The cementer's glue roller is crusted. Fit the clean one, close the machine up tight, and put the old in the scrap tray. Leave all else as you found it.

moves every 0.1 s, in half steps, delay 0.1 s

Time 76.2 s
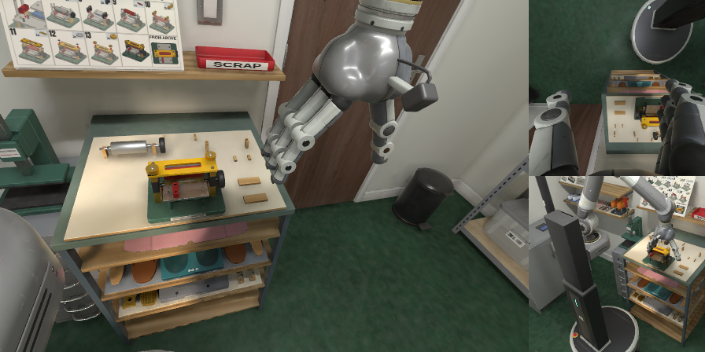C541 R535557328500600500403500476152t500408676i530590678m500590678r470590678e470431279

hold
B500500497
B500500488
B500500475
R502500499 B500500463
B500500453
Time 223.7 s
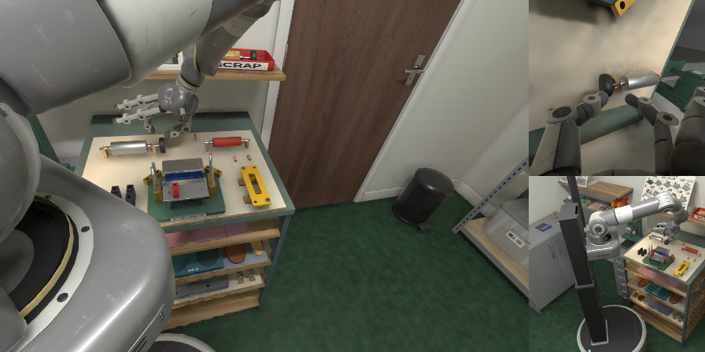C541 R436623424451587500418454467028t500473676i530625657m500524678r470625657e504504354

R500534500
R500516500
R500504500
hold
hold
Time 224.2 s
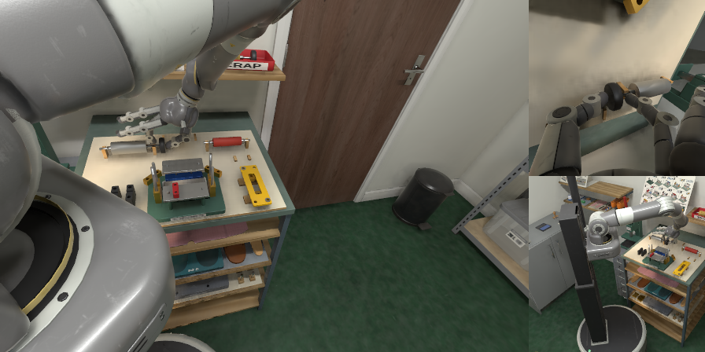C541 R436630424451587500418454467028t500473676i530625657m500524678r470625657e503507355

Rt500505500m500495500
hold
Rt500505500m500495500
Rt500499500m500495500
Rt500499499m500495500
Rm500495500
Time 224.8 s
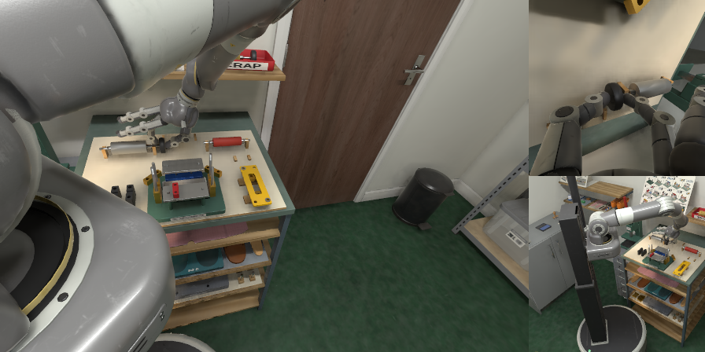C541 R436630424451587500418454467019t500476676i530625657m500519678r470625657e503507355

R500500500m500495500
Rt500506498m500493497r500499501
Rt500517494i500497503m500477488r500494505
Rt500527489i500493506m500463478r500493506
Rt500529487i500491507m500460475r500492506
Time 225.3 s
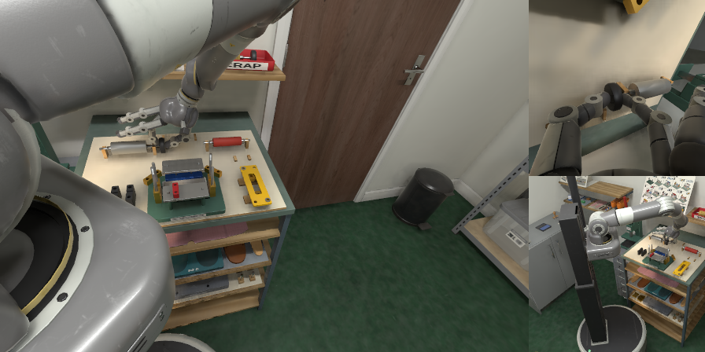C541 R435630424451587500418454467013t500478675i530622660m500514677r470620661e503507355

Ri500492506m500459474r500492506
Ri500492506r500492506
Ri500492505r500492505
R502496499i500492505r500492505
R502494499i500492505r500492505
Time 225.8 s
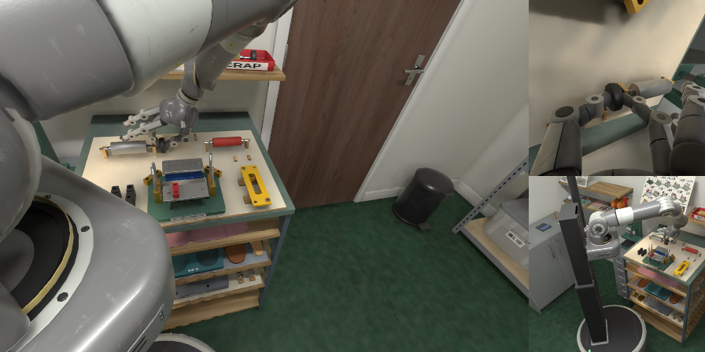C541 R436630424451587500417454467012t500479675i530609669m500514677r470609669e503507355

Ri500492505r500492505
R500496500i500492504r500492505
hold
hold
Ri500496502r500499500
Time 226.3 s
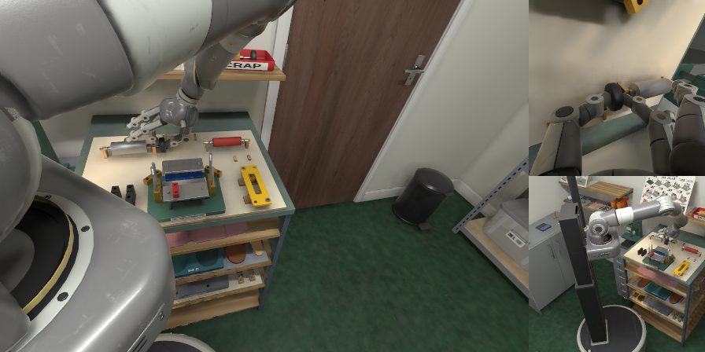C541 R436630424452588500417454467012t500479675i530598675m500514677r470598675e503507355

R502484499
R502460499498500501500
R509434492m500458474r500498500
R525412480497500503500
R538402471496500501500
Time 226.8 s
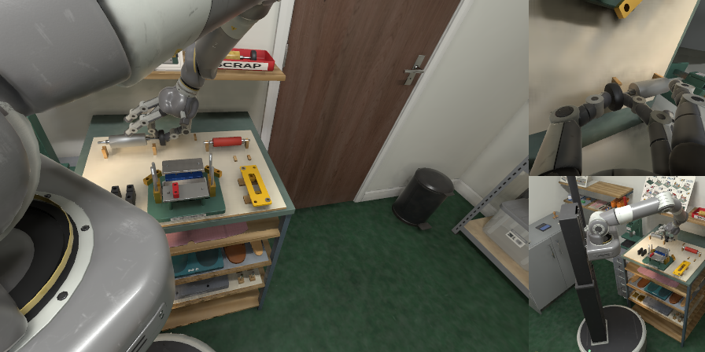C541 R438617422452588500417455467012t500479675i530595677m500514678r470595676e505496351

R545402466496498501500
R548410461494498502500
R555416457493500501500
R566430451491500502500
R572448443491498502500
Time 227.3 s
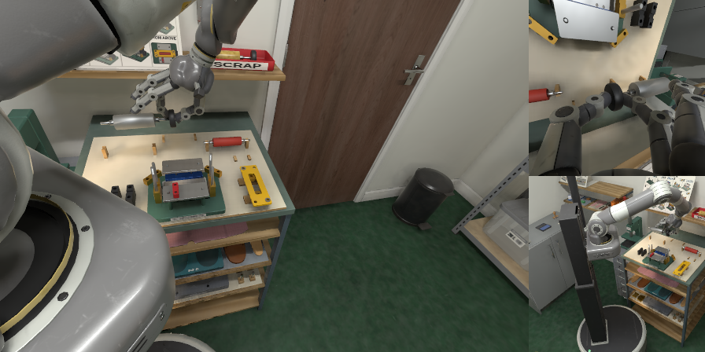C541 R453594411453588497416455469012t500479675i530595677m500514678r470595676e513477337

R580470437490498500500
R585486433490500500500
R586496435490500500500
R588500433490500500500
R582514436490500500500
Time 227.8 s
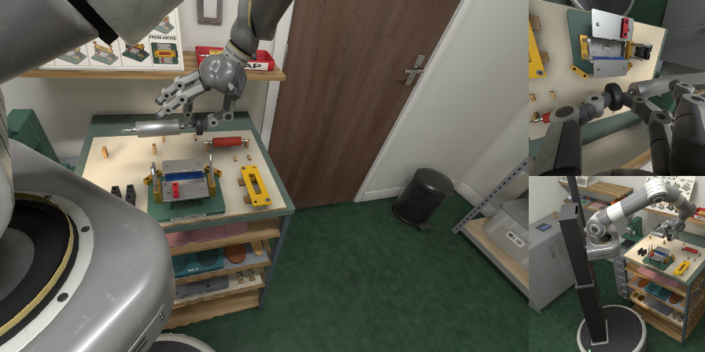C541 R476590393455589490416454472012t500479675i530595677m500514678r470595676e522470322

R572536443491498502500
R554554458493498501500
R529560479496500501500
R509542492
R500518497
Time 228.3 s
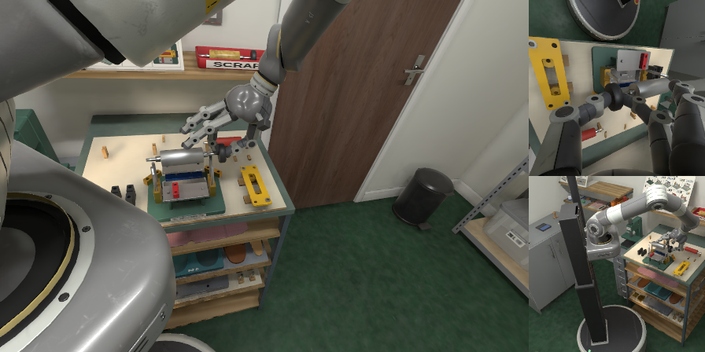C541 R488602384455588486416453474012t500479675i530595677m500514678r470595676e528475319

hold
hold
hold
hold
hold
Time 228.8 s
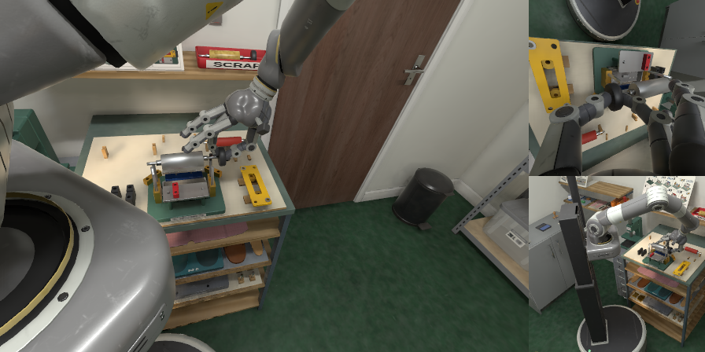C541 R488603384456589486415454474012t500479674i530595677m500514678r470595676e528476320

R500498500
R500498500498500504500
hold
hold
Rt500526488m500457472r500499501
R500500500
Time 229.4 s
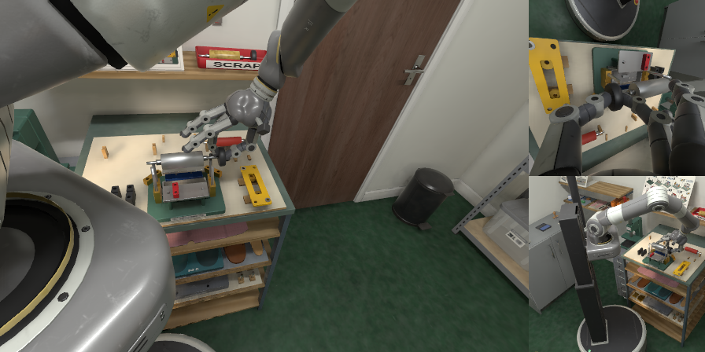C541 R488603384455588486416453474012t500479675i530595677m500514678r470595676e529477320

R502514499
R502530499499502506500
R502538499
R502540499
R499540498
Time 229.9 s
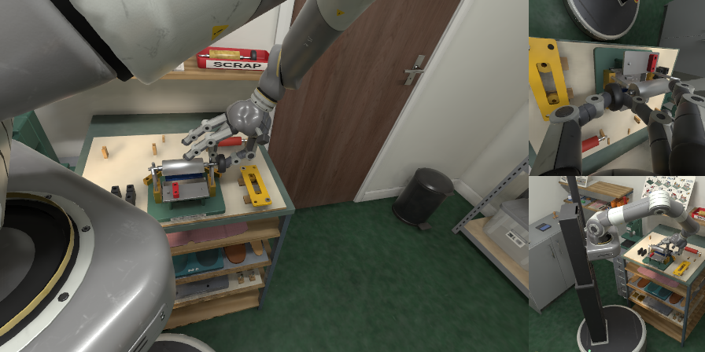C541 R488612384453587486416451475012t500479675i530595677m500514678r470594676e531483322

R500540500
R502540499
R502534499
R499518498
R500504500
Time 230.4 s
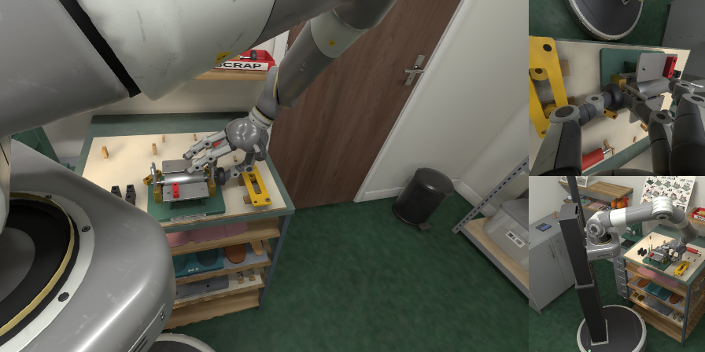C541 R488621384453587486416451475012t500479675i530595677m500514678r470594676e532490325

hold
hold
R500500500498498504500
R498504501
R498508501498498504500
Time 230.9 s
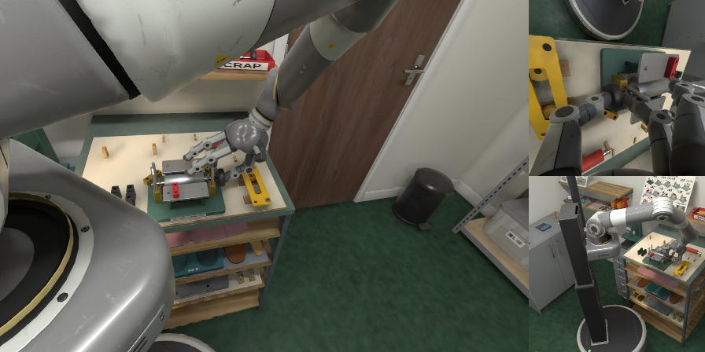C541 R488622384453587485417451474012t500479675i530595677m500514678r470594676e532492326

R500508500
R500504500
R500500500500500503500
hold
hold
